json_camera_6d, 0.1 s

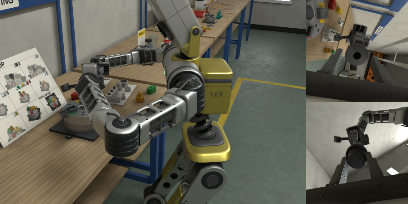R -229 -114 1326, 8 26 -96, 100 -2 8, 39. L -225 -102 1286, -8 -26 96, 1 -96 -26, 63. Base. Camera 725, 2 -90 -43
{"right": {"position": [-0.229, -0.114, 1.326], "rotation": [-0.006, 0.966, 0.257, 0.996, -0.015, 0.083], "gripper": 0.039}, "left": {"position": [-0.225, -0.102, 1.286], "rotation": [-0.997, 0.009, -0.082, 0.013, -0.964, -0.265], "gripper": 0.063}, "base": [0.000, 0.000, 0.000]}

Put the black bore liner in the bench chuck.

{"right": {"position": [-0.228, -0.113, 1.327], "rotation": [-0.006, 0.967, 0.255, 0.996, -0.016, 0.083], "gripper": 0.029}, "left": {"position": [-0.226, -0.102, 1.293], "rotation": [-0.996, 0.010, -0.084, 0.013, -0.964, -0.264], "gripper": 0.063}, "base": [0.000, 0.000, 0.000]}
